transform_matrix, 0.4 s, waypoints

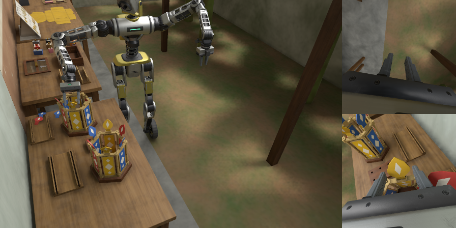R 545 -499 253, 75 -9 -66, -13 -99 -1, 64. L 452 393 340, 1 0 -100, -7 100 0, 30. Base. Camera 1920 -434 1233, -72 30 -63, 34 94 5
right matrix: 0.650 -0.131 0.748 0.545 -0.091 -0.991 -0.094 -0.499 0.754 -0.007 -0.657 0.253; gripper: 0.064
left matrix: -0.997 -0.071 0.007 0.452 -0.071 0.997 0.003 0.393 -0.008 0.003 -1.000 0.340; gripper: 0.030
base: 0.000 0.000 0.000

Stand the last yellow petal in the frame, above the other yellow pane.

right matrix: 0.650 -0.135 0.748 0.518 -0.084 -0.991 -0.106 -0.491 0.755 0.006 -0.655 0.280
left matrix: -0.997 -0.071 0.008 0.452 -0.071 0.997 0.003 0.393 -0.008 0.003 -1.000 0.340
